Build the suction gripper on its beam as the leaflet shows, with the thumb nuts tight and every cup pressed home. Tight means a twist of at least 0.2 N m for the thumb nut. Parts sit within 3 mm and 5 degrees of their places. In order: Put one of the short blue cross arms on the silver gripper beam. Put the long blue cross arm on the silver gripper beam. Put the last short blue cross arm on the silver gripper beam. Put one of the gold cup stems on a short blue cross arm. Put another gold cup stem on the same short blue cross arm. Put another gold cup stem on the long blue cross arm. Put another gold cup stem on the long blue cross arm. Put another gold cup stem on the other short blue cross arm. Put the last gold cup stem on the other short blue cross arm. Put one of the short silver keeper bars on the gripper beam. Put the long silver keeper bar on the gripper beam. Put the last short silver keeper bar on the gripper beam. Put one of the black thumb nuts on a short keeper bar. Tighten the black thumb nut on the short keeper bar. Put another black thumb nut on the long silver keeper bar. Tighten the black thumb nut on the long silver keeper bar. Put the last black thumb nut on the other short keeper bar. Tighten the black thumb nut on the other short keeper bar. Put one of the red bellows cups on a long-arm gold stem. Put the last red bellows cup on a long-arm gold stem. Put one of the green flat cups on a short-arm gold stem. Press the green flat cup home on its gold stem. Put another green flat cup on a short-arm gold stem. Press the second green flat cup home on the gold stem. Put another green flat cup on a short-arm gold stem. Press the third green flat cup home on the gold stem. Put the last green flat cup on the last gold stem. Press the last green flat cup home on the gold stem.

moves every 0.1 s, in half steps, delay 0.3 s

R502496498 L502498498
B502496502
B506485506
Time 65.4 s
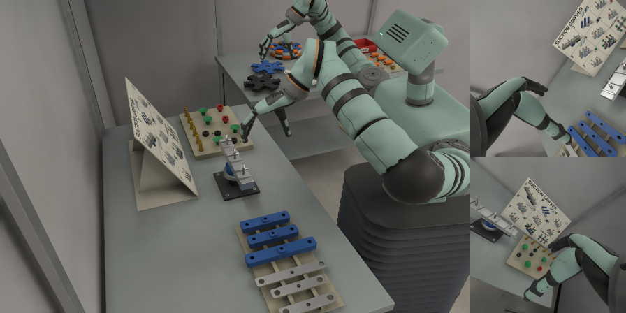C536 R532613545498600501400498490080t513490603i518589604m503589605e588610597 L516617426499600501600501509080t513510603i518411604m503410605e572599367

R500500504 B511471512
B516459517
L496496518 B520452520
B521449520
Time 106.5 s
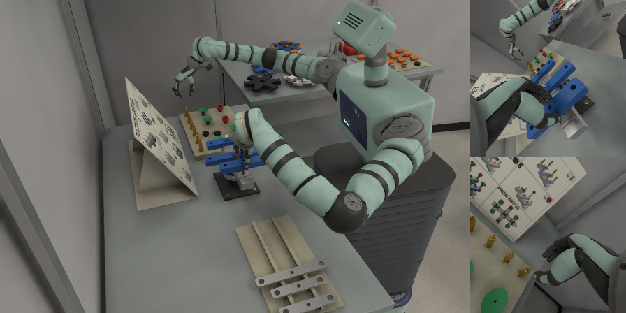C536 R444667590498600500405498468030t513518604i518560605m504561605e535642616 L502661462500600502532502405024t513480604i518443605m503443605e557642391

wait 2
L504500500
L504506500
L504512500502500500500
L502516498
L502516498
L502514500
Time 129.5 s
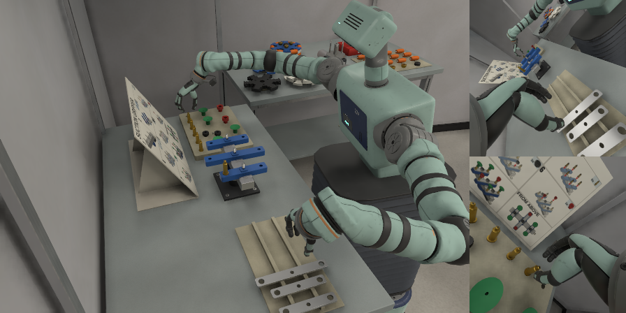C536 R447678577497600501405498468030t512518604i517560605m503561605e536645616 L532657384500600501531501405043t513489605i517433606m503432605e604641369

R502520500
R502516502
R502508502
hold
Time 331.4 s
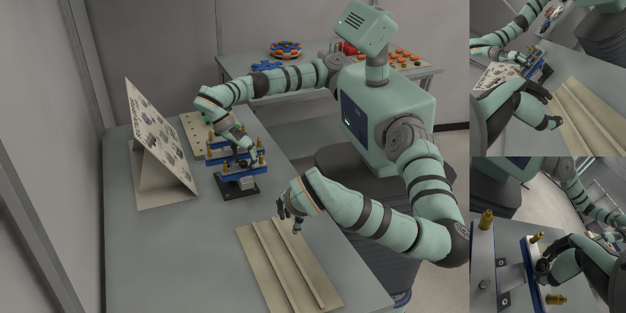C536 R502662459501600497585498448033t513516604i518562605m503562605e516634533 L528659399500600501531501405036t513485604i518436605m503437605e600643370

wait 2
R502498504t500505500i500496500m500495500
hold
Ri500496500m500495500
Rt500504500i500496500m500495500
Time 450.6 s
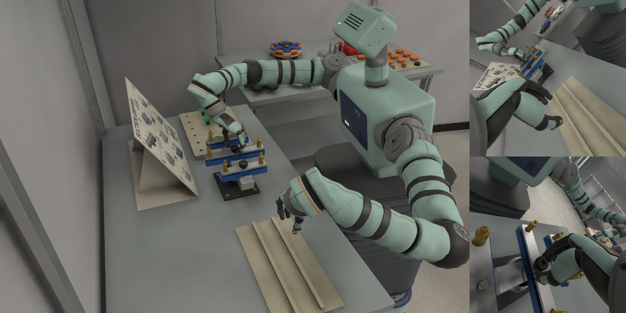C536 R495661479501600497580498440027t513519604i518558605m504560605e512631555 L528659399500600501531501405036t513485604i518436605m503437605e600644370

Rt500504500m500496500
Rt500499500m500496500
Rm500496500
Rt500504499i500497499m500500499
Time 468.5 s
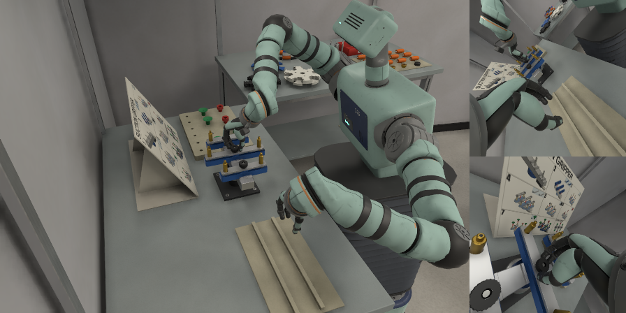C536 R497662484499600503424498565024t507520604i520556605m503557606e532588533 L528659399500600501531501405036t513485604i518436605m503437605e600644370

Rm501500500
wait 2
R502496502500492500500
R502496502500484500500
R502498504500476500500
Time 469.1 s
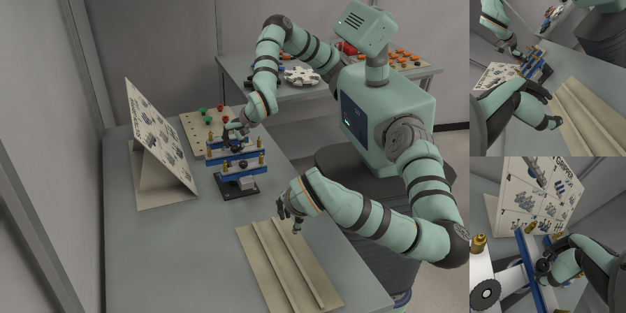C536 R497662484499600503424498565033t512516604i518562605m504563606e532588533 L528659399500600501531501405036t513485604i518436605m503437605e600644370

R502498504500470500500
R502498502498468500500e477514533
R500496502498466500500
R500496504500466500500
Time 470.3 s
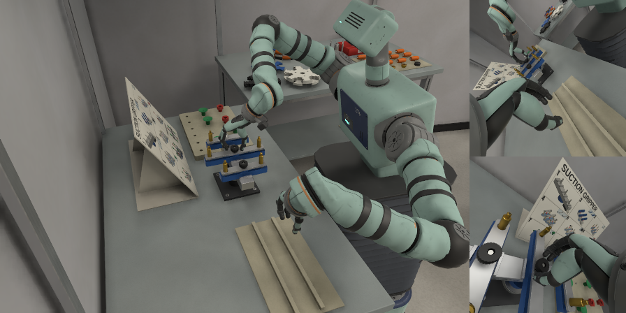C536 R496662484498600502402498518033t512516604i518562605m504563606e525592548 L528659399500600501531501405036t513485604i518436605m503437605e600644370

Rt500504500i500495500m500494500
Rt500504500i500495500m500495500
Rt500499500i500495500m500496500
Ri500495500m500495500
Rt500501500i500499500m499500500
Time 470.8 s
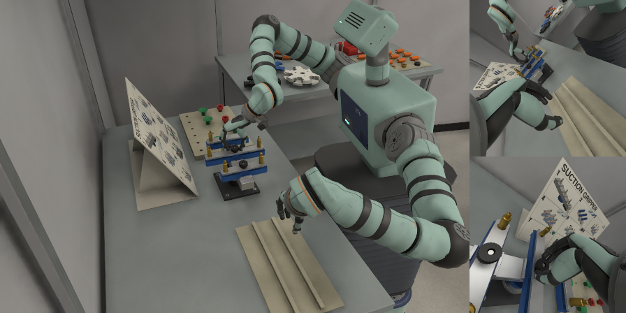C536 R496662484498600502402498518025t513519604i518557605m504557605e525592548 L528659399500600501532501405036t513485604i518436605m503437605e600644370

Rt501515497i499491497m500496498
Rt503528491i499483493m500492496
Rt504535485i499478490m501489495
hold
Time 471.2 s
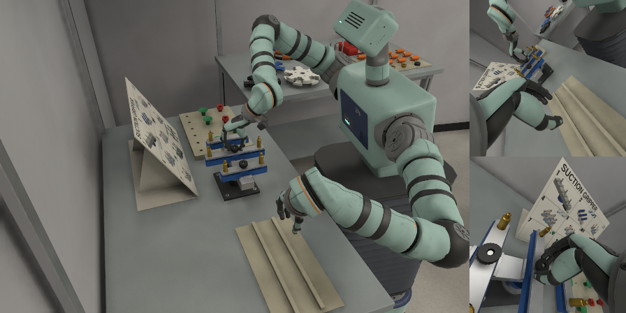C536 R496662484498600502402498518022t513519604i518554606m503553605e525592548 L528659399500600501531501405036t513485604i518436605m503437605e600644370

Rt504534485i500476489m500488495
hold
Rt503534484
hold
R502496504500508500500
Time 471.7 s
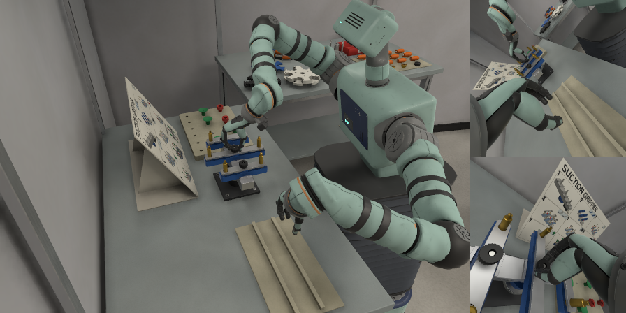C536 R496662484498600502402498518018t513522604i514553605m503552605e525592548 L528659399500600502532501405036t513485604i518436605m503437605e600644370

R502496504500520500500
R504496504500530500500
R504496504500534500500
R506498506500534500500
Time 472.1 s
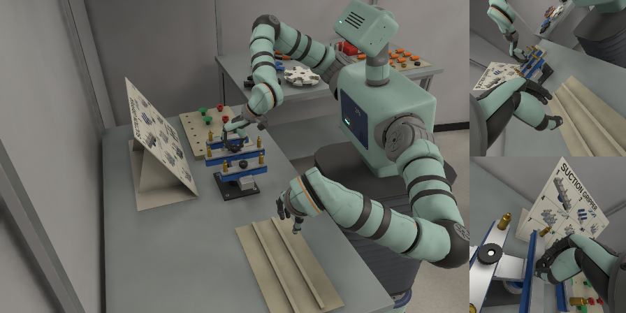C536 R496662484498600502403498523017t513523604i517553605m502552605e526591546 L528659399500600501532501405036t513485604i518436605m503437605e600644370

R506496508500534502500
R506498508500536500500
R506498508500536500500
R506496506500528500500
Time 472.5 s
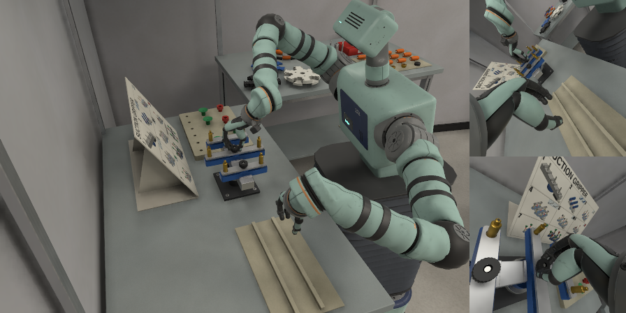C536 R497662484499600502411498546017t509523604i518553605m502553605e529589539 L528659399500600502531501405036t513485604i518436605m503437605e600644370

Rt511532485m502486494
R508496508
hold
hold
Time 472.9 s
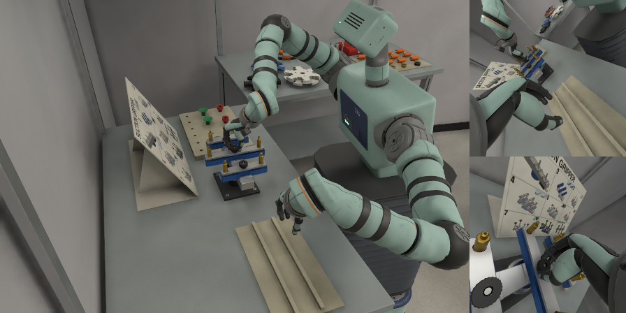C536 R497662484499600503423498564016t505524603i518552605m502553605e532588534 L528659399500600502531501405036t513485604i518436605m503437605e600643370

Rt507518495i499488496m500493497
Rt499500500i499500500m499500500
Rt500499500i500501500m500501500
R506498506t500499500i499501500m500501500
Rt500498500i499500500m500502500
Rt500497500i499501500m500503500
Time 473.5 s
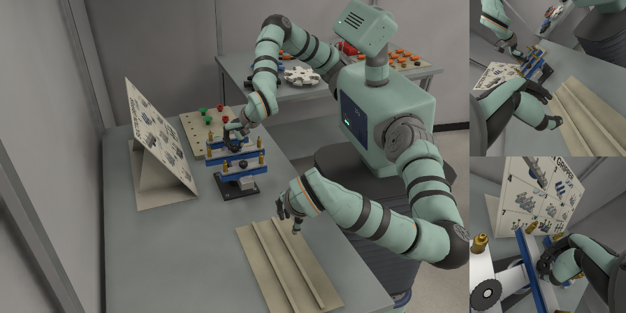C536 R497662484499600503423497564018t506523604i519553605m504554606e532588534 L528659399500600502531501405036t513485604i518436605m503437605e600643370

Rt502494500i500507499m500507500
Rt504495501i499508499
Rt505497500i500506499
Ri500502500
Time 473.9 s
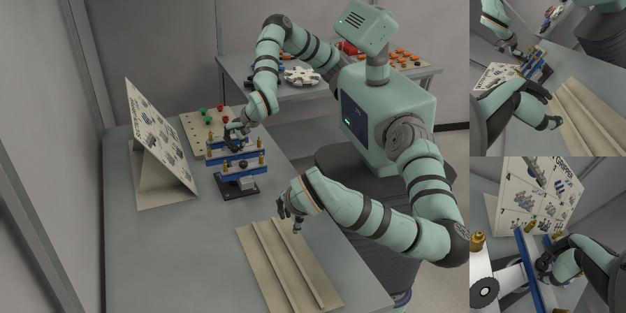C536 R498662484499600503423498564024t506520604i518557606m504557606e532588534 L528659399500600501531501405036t513485604i518436605m503437605e600644370

Rt503500500i500499500
hold
hold
R502498502500494500500
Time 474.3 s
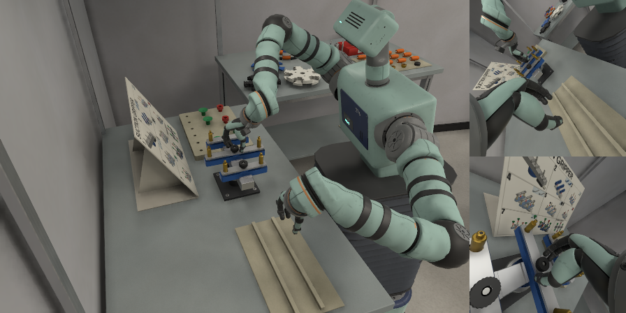C536 R498662484499600503423498564034t511516604i518563605m504562606e532588534 L528659399500600501531501405036t513485604i518436605m503437605e600644370

R502498502500486500500
R502496504500480500500
R500496504500474500500
R500498504498472500500
R502498504498472500500
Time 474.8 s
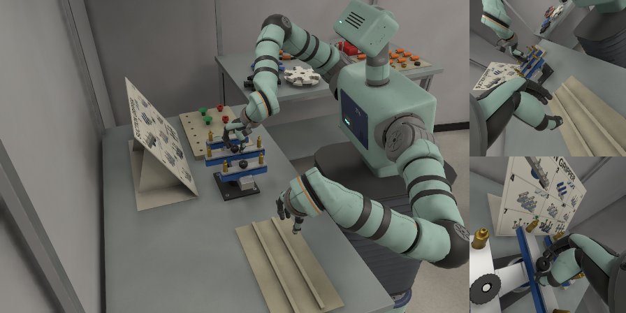C536 R498662484499600503419498559033t512516604i518562605m504562606e531588536 L528659399500600502531501405036t513485604i518436605m503437605e600644370

R502496504500470500500e481516531
R502496502500470500500
R500498502500478500500
R500496502500486500500
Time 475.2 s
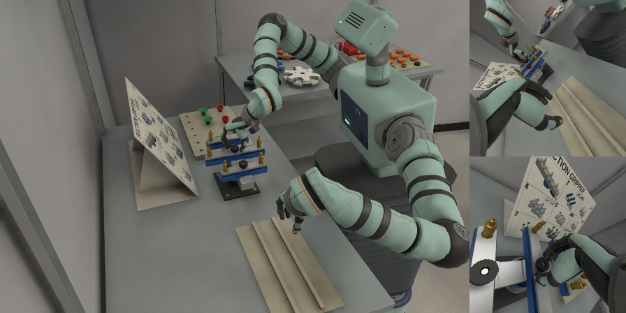C536 R497662485499600502408498540033t512516604i518562605m504562606e527590543 L528659399500600502531501405036t513485604i518436605m503437605e600644370

R502498502500492500500
hold
hold
Rt508500500
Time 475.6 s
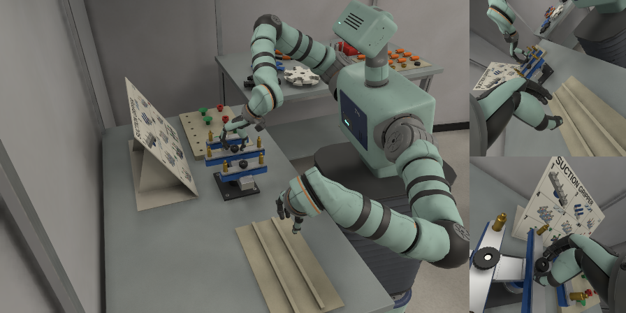C536 R496662485498600502403498526033t512516604i518562605m504562606e526591546 L528659399500600501531501405036t513485604i518436605m503437605e600644370

Rt512499500
hold
hold
hold
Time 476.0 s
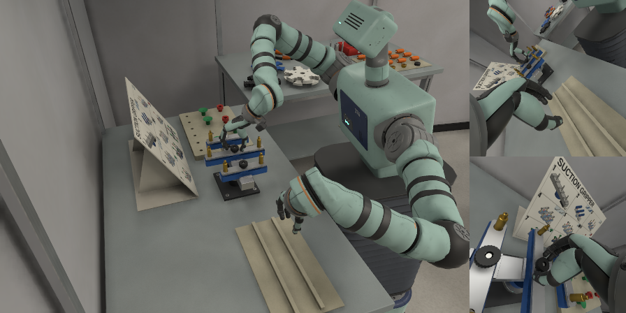C536 R496662485498600502403498525034t519515604i518562605m504562606e526591546 L528659399500600501531501405036t513485604i518436605m503437605e600644370

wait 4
Rt495513501i500492501m499489500
Rt495516501i501492501m499491501
Rt496515501i501492501m499490501
Rt497514499i500492500m500490499
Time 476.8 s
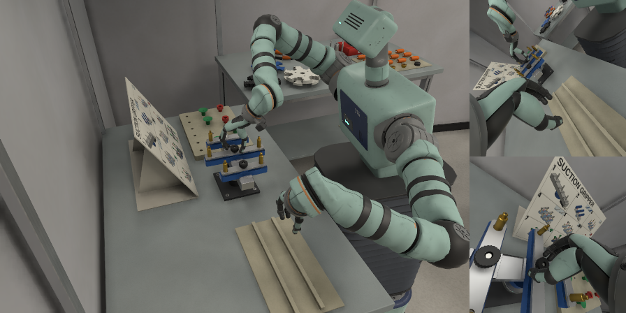C536 R496662485498600502403498525034t524515604i518562605m504562606e526591546 L528659399500600501531501405036t513485604i518436605m503437605e600644370

Rt496521495i499492500m501488498
Rt495524493m501486496
Rt494524492i499490498
Ri499489498
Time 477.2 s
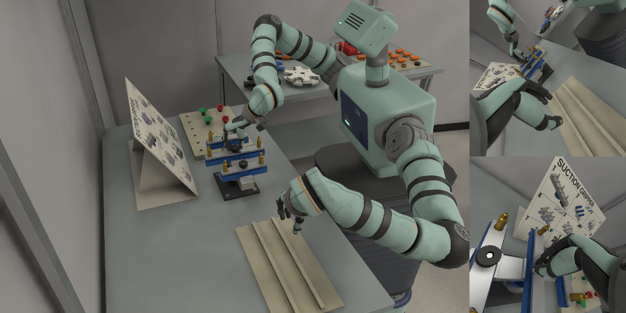C536 R497662484498600502403498525017t520524607i519555607m503552608e526591546 L528659399500600501532501405036t513485604i518436605m503437605e600644370

Rt495525492
Rt497526492
hold
hold
R502500506500512500500
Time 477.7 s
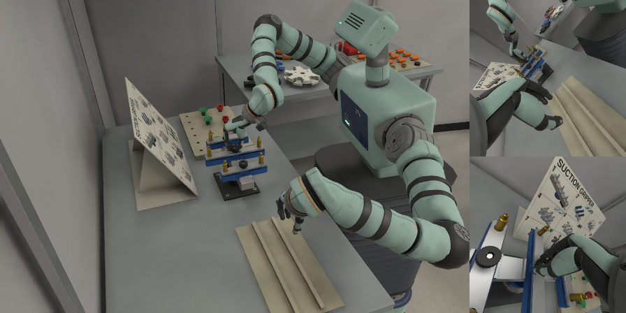C536 R496662484498600502403498525016t519524607i518554608m502551608e526591546 L528659399500600502532501405036t513485604i518436605m503437605e600644370

R502500506500524500500
R502500504500530500500
R502500506500530500500
R504500506500530500500
R504500506500530500500
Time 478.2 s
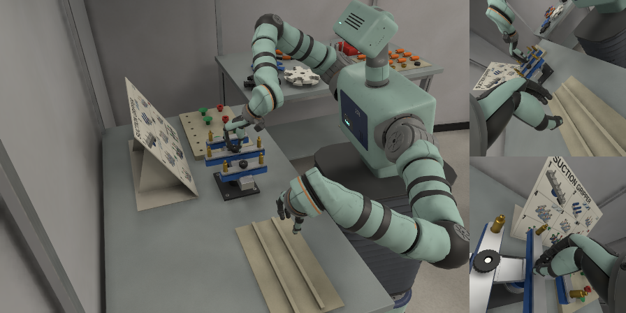C536 R497662484498600502406497533016t518524607i519554608m502552609e527590544 L528659399500600502532501405036t513485604i518436605m503437605e600644370

R504502508500530500500
R504502508500528500500
R504500508500518500500
hold
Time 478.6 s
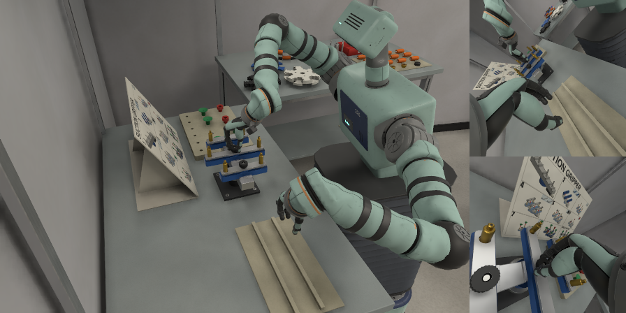C536 R497662484499600502417497556017t515524607i519554608m502553609e531588536 L528659399500600502532501405036t513485604i518436605m503437605e600644370

Rt507513496
R506502508500502498500t510513495
R506502508t509515495
Rt503514496i499494498m501490496
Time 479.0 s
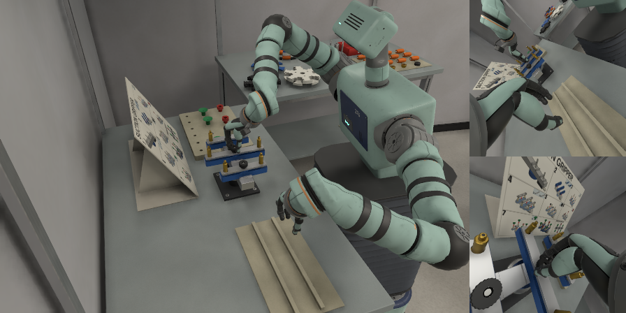C536 R497662484498600503423497564017t514524607i519553608m503553609e532588534 L528659399500600502532501405036t513485604i518436605m503437605e600644370

Rt498504500i500499500m500498500
Rt496499500i500501500m500502500
Rt496498500i500502500m500502500
Rt497498500i499502500m500503500
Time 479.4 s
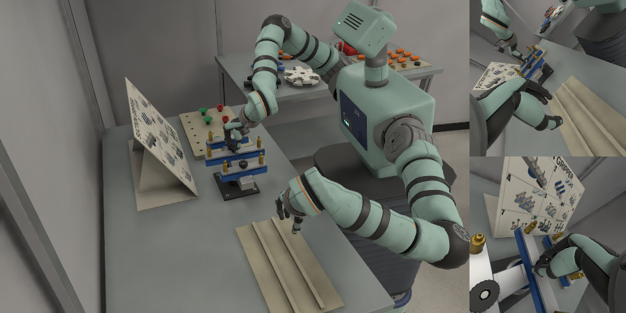C536 R497662484499600502423498564015t522523606i519552608m503551608e532588534 L528659399500600501531501405036t513485604i518436605m503437605e600644370

Rt498498500i499503500m500503500
Rt498497499i499508499m500505499
Rt495495498i499506496m500506497
Rt495493498i499512496m501508497
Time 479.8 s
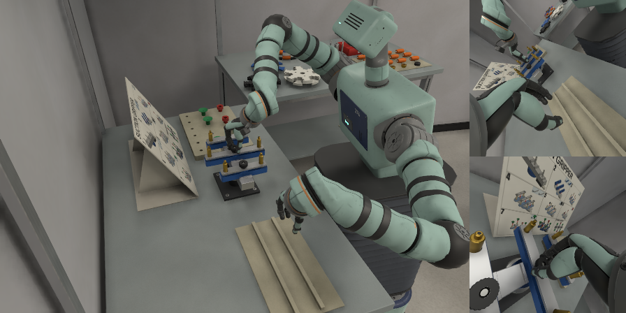C536 R498662485499600503423498564022t519520607i519555608m503554609e532588534 L528659399500600501531501405036t513485604i518436605m503437605e600644370

Rt496497499i499506498m501505498
Ri500502500
Rt499502500
R502496502500494500500i500498500m500499500
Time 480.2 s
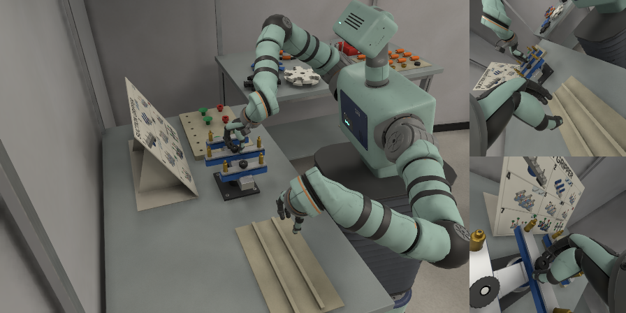C536 R498662485499600503424498564032t515516605i518561605m503560606e532588534 L528658399500600501531501405036t513485604i518436605m503437605e600644370

R502496504500488500500
R502496504500480500500i500499500
R502496504500474500500
R502496504500472500500
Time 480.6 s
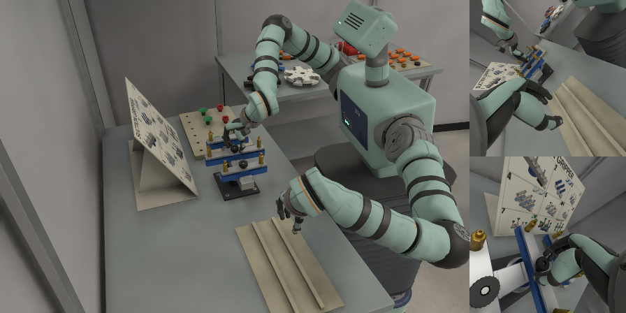C536 R498662485499600503421498562034t513516605i518563605m504562606e531588535 L528659399500600502531501405036t513485604i518436605m503437605e600644370

R502496502498470500500
R500494504498470500500
R502494504500472500500
R502496504500478500500
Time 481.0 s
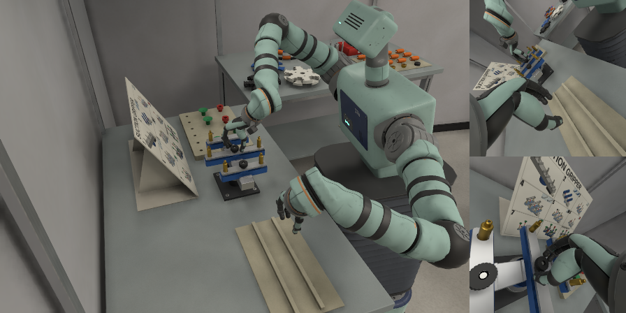C536 R497662485499600503411498545033t513516605i518562605m504562606e529589541 L528659399500600501531501405036t513485604i518436605m503437605e600644370

R502496502500484500500e486514516
R502496502500490500500
hold
hold
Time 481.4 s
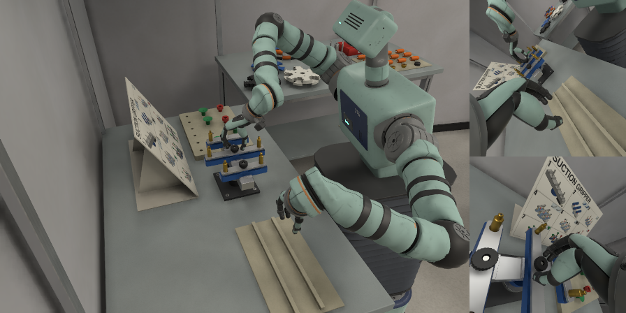C536 R497661485498600502404498529033t513516605i518562605m504562606e527590545 L528659399500600501531501405036t513485604i518436605m503437605e600644370

hold
Rt507510500i500491501m500489500
Rt508522497i500484496m500483493
Rt507528492i500483495m500483493
Rt506531487i500483494m501484491
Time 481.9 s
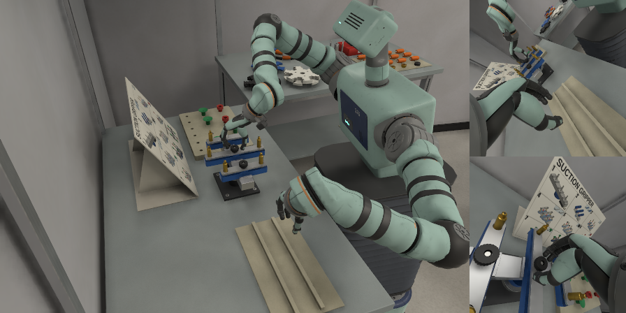C536 R497661485498600502403498524032t513517605i518562605m504562606e526591547 L528659399500600501531501405036t513485604i518436605m503437605e600644370

Rt505531486i499483494m501485491
Rt505531486
Rt504530486
hold
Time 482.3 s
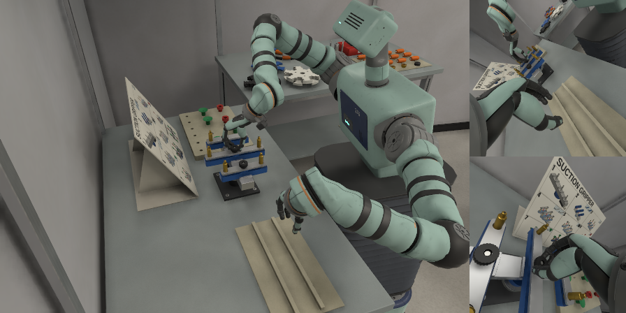C536 R497661485499600502403498524016t520524605i519556605m504550602e526591547 L528658399500600501531501405036t513485604i518436605m503437605e600644370

hold
R502496500498518500500
R502498500498534500500
R502498500500540502500
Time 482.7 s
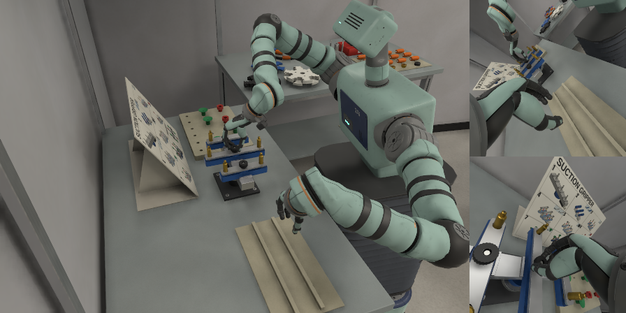C536 R497661486499600502403498524014t525525604i520555605m504550602e526591547 L528659399500600501531501405036t513485604i518436605m503437605e600644370

R502500500500540500500
R502500500500540500500
R500500502500538500500
R500500502500524500500
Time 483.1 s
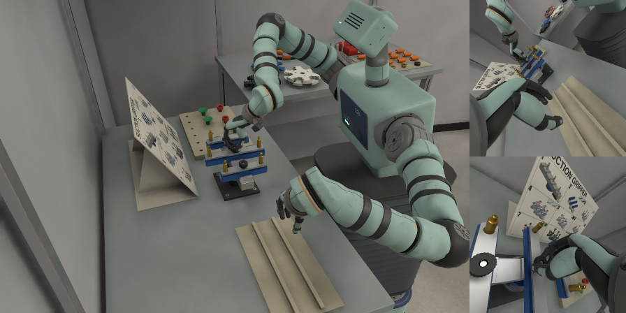C536 R498662485499600503411498546015t524525604i520555605m503550602e529589540 L528659399500600501531501405036t513485604i518436605m503437605e600644370

hold
hold
Rt495526489
R508496500498502500500t493510496i498491497m501492495
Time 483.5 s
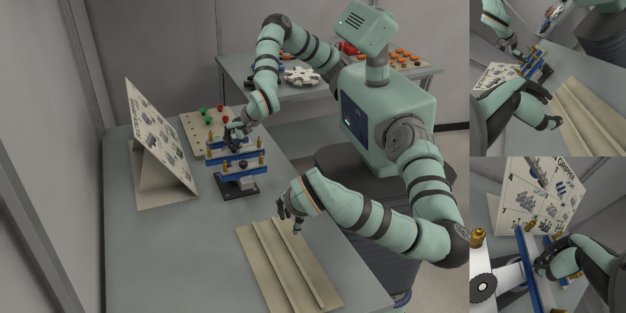C536 R498662485499600503422498562015t523524605i520555605m503550602e531588535 L528659399500600501532501405036t513485604i518436605m503437605e600644370

Rt499490505i500501500m500499500
Rt504483507i501504501m499504501
Rt504482507i501504501m499504501
Rt503481507i501504501m500505501
